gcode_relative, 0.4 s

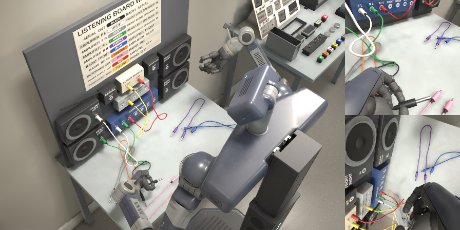R 478 -240 381, 38 92 -10, 9 -14 -99, 12, tips 17 27 107, 17 66 108, 6 43 74, -10 40 66, -21 39 60. L 328 186 71, -40 -54 -74, -90 40 20, 2, tips 17 -34 107, 19 -56 109, 7 -45 63, -10 -43 56, -22 -42 51. Base. Camera -272 718 1571, 42 -45 -79, -71 -70 2

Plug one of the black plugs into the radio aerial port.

T1 G91 G1 X0.0 Y-0.3 Z0.0 A0.0 B0.0 C0.0 S11.9
T2 G91 G1 X4.9 Y-31.0 Z32.6 A-1.5 B6.4 C14.8 S0.0
T2 M100 (thumb) 1.0 -3.0 -1.0
T2 M100 (index) 0.4 2.0 -2.0
